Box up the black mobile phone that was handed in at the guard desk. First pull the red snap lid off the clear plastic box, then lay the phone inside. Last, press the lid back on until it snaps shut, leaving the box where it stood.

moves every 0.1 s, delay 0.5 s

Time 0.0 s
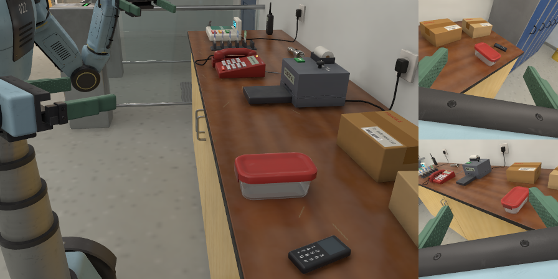C527 R457546383570512570571498430110e367590364 L469536517567518428428496431110e400594562

hold
Re492494494
Re481484486
Re476477481
Re476474480
Re478473481
R500500499e480472483
Re482472484
Re484471485
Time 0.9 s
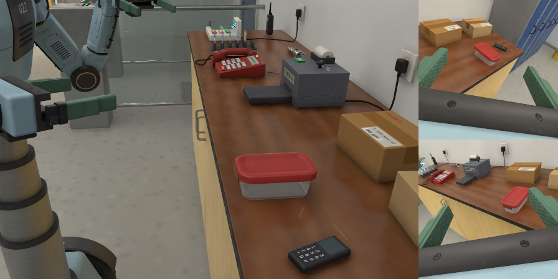C527 R457546383570512570571498430110e363587361 L469536517567518428428496431110e400594562

R500501500e486471486
R501501501501501500500e491478490 L502501499
R505502503501502499500e498492496 L505504495501498501500
R511505508502502497500e505503499 L512510489502496503500
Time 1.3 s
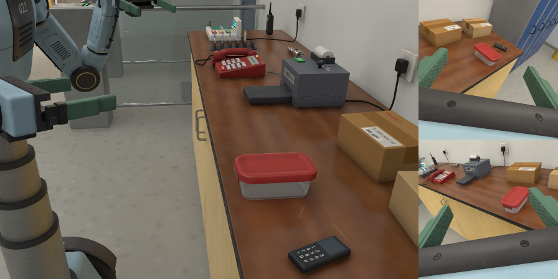C527 R457546383570512570571498430110e353575353 L469536517567518428428496431110e400594562

R520509514505504495500 L520516482503494505500
R527512519507506494500 L526521476503493507500
R532516521507508494500 L530525473504491508500
R534520522507510495500 L533527471505490508500
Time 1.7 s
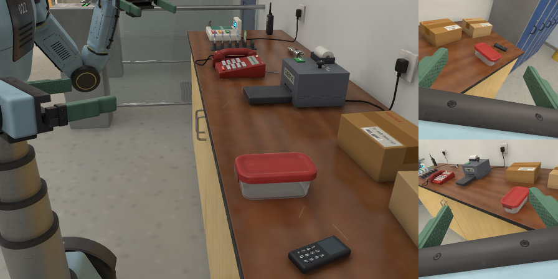C527 R458546383571512570571498429110e348563347 L469537516568519429428496431110e400594562

R534522521507512497500 L533527470505490508500e519501469
R534524520506513500500 L532527470504490508500
R533527520505513502500 L532527470504490509500
R531529520503513503500e548482480 L532526471505490509500
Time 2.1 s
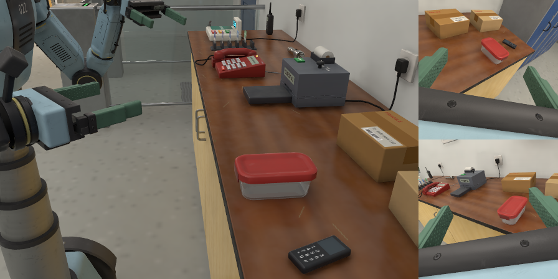C527 R468551390576501565565499424110e352567347 L479544507572527436436493424110e404595557

R529532519502513504500e549493492 L532526470505490508500e521490479
R527536518500513506500e546506503 L532526469505490508500e533475512
R526536520499512507500 L532526470504490508500e545459530
R524537522498511508500 L532527474504490508500e545455519
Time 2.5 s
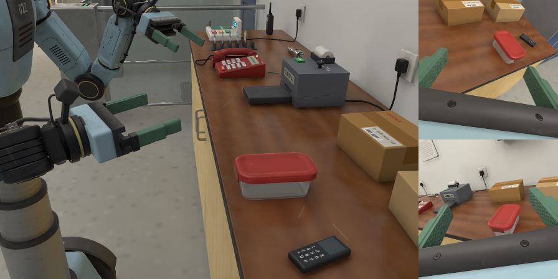C527 R484561399586492550551505414110e364571345 L493556494577540450449492414110e412595545

R522537522497510509500 L532527474504490508500e539459496
R519538523495509509500 L531526473505490509500e532466478
R517539524494508510500 L531526472504490509500e527470465
R514538523494507510500 L530525472504491508500e523469460
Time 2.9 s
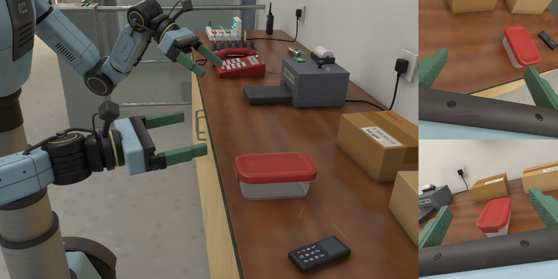C527 R496575407595496532533509406110e385569341 L507567480577553465463493407110e423589539

R511533520494506509500 L527522474504491507500e519467459
R508527516495505507500 L521518479503493506500e514470464
R505518510497503505500 L514512486501495504500e509477475
R502509505498501503500 L508506493500497502500e505485486
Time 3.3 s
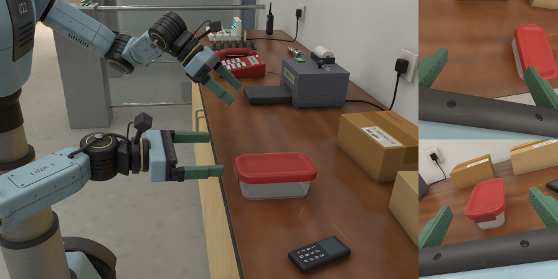C527 R506592416598510517516507402110e398581353 L521579467574565481479496402110e440572538

R501503502 L503502497500499501500
hold
hold
hold
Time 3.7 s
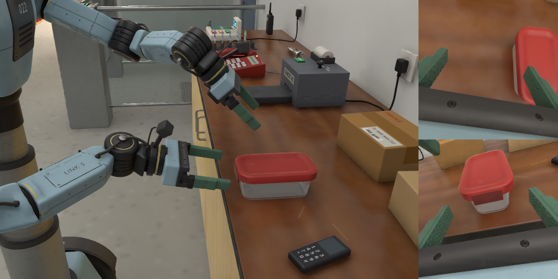C527 R511606424597523507507501400110e406589365 L532588457569572493490500400110e448558521

R504502500
R509505500
R517509501
R523513501500501500500
R525511501
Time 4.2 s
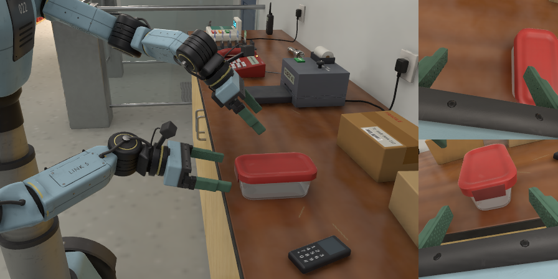C527 R512607425597524506506500400110e408590367 L533589455568573495492500400110e449554517

R524508502
R523505502
R520504502
R516503501
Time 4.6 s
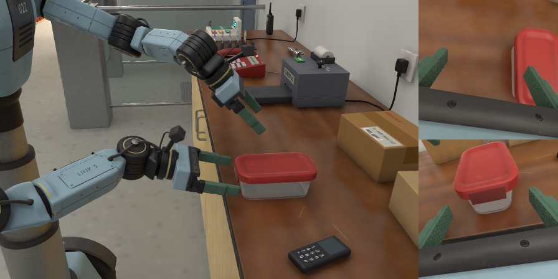C527 R517610425597524506506500400110e410590369 L533589455568573495492500400110e449554517

R511502500
R506501501
hold
hold
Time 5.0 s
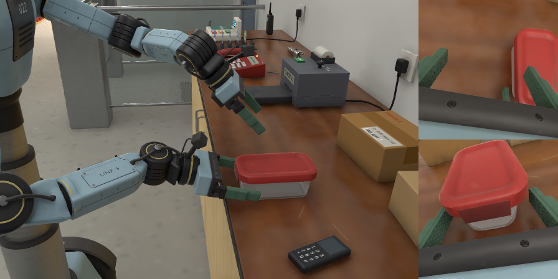C527 R528613425597524505505500400110e416591375 L533589455568573495492500400110e449554517

R500500499500500500460
R500500499500500500460
R500500500500500500460
R499500500500500500460
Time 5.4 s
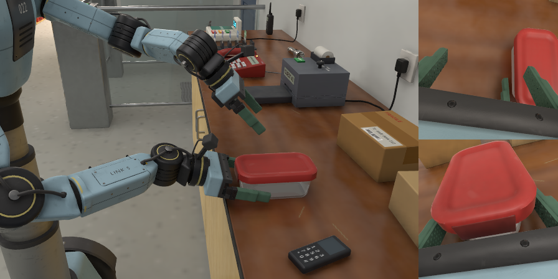C527 R532614426597524505505500400110e420590378 L533589455568573495492500400110e449554517

R500500500500500500490
R500500500500500500490
R500500500500500500490
hold
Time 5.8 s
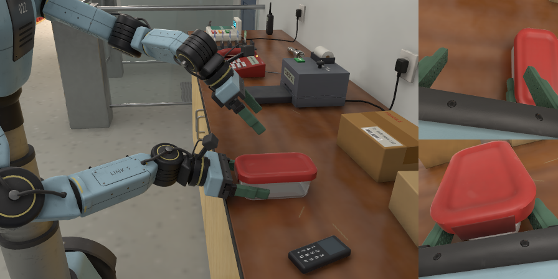C527 R532614425597524505505500400080e420590378 L533589455568573495492500400110e449554517

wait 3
R499500507500501500500
R499500514500502500500
R498500524500503500500
R497499531500504500500
R497499535500505500500
R497499534500505499500
R497499535500504499500
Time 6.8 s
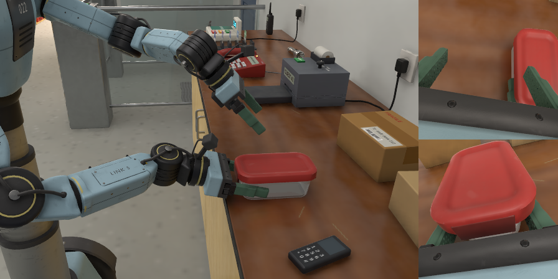C527 R532614426597524505505500400078e420590379 L533589455568573495492500400110e449554517

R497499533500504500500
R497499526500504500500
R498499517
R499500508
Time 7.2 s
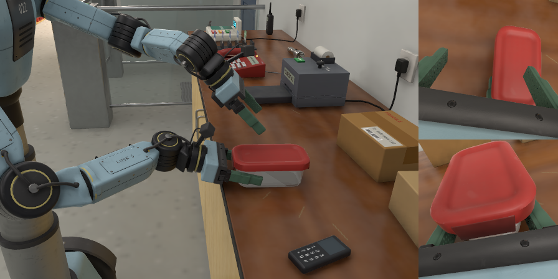C527 R531614439597525499499500400078e422594391 L533589455568573495492500400110e449554517

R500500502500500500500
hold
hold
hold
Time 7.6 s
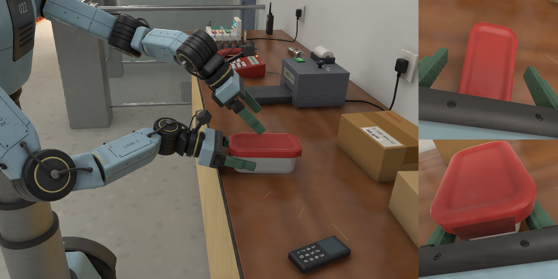C527 R530614453597524492492500400078e424595405 L533589455568573495492500400110e449554517

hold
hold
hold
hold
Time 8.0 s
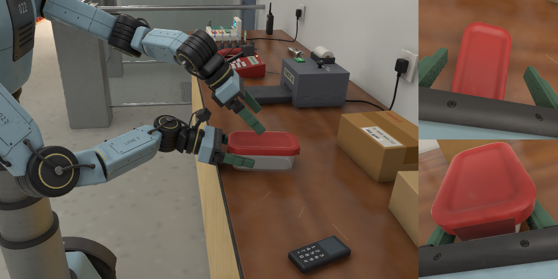C527 R530614455597524492492500400080e424595407 L533589455568573495492500400110e449554517

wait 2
L502504500500500501500
L504509500e501497496
L506517501500500502500e503493494
L509523502500500503500e501493490
R500500500 L509523501e500495487
L506519499e500496489
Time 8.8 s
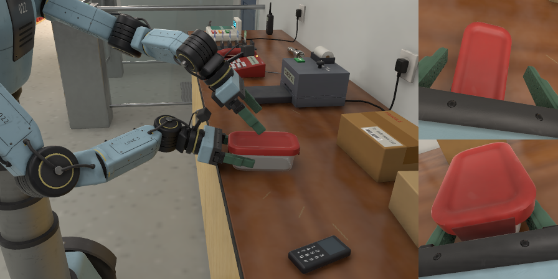C527 R530614455597524492492500400079e424595407 L533589455568573495492500400110e449554517

L505518500e500498489
L504517500e499498489
L504514500e499498488
L503509500
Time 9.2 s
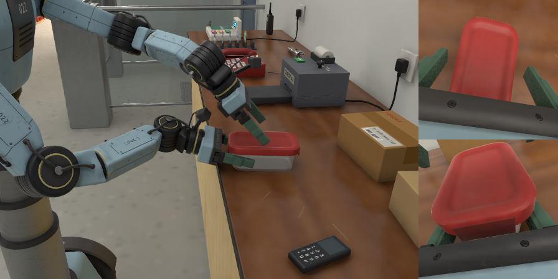C527 R530614455597524492492500400078e424595407 L536598456565575495492500400110e449552514

L501505500
L500502500
hold
L500500500501499500460
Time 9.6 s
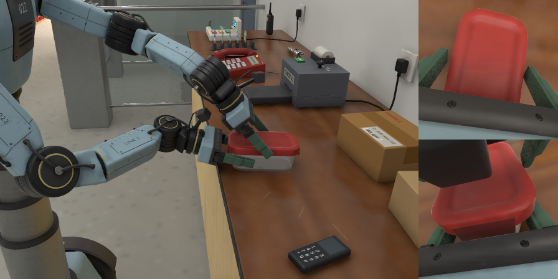C527 R530614455597524492492500400078e424595407 L539606455565576495492500400110e449551509

L500500500501499500460
L500499500500500500460
L500500500500500500460
L500500500500500500490
